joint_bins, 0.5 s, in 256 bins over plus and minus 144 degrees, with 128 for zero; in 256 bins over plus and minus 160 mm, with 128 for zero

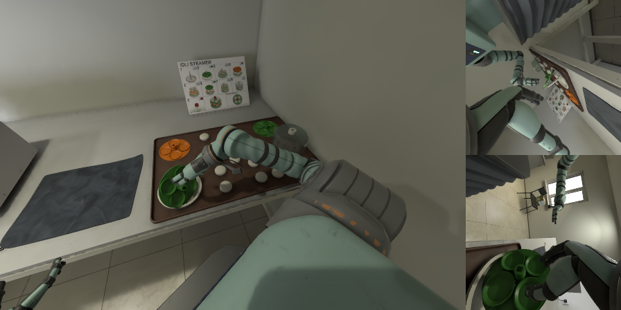R joints 11 47 -13 137 88 -75 -27, 360 -148 1133, 54 15 -83, 0 98 18, 48, tips 13 9 104, 18 69 105, 3 69 105. L joints -8 74 -16 127 -37 27 0, 369 224 1141, 90 -38 -21, 39 92 0, 81, tips 13 10 103, 18 -89 104, 3 -90 105. Torso joints 418. Base. Head -44 47. Camera 52 -55 1550, 49 -47 -73, -69 -72 0

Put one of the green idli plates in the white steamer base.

122 125 127 125 130 133 108 151 128 128 128 128 128 128 128 128 128 128 128 128 128 128 128 128 255 128 128 128 128 128 128 128 128 128 128 128 128 128 128 128
